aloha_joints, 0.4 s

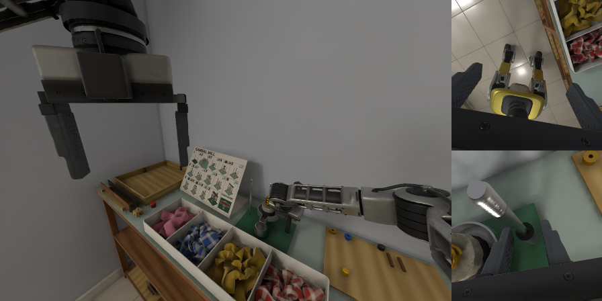R joints 83 54 -101 86 -132 79 103, 543 -432 945, 31 -54 -78, -87 -50 0, 36. L joints 124 15 -73 85 -57 115 -98, 340 31 1315, 0 0 -100, 0 -100 0, 110. Torso joints 470. Base. Camera 129 -27 1388, 91 -28 -30, -29 -96 0
[2.158, 0.267, -1.274, 1.482, -0.986, 2.014, -1.703, 1.00, 1.440, 0.945, -1.761, 1.501, -2.312, 1.371, 1.800, 0.32, 0.470, 0.000, 0.000, 0.000]

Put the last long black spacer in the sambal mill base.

[2.159, 0.267, -1.274, 1.482, -0.986, 2.014, -1.703, 1.00, 1.470, 0.959, -1.745, 1.524, -2.297, 1.404, 1.776, 0.32, 0.470, 0.000, 0.000, 0.000]
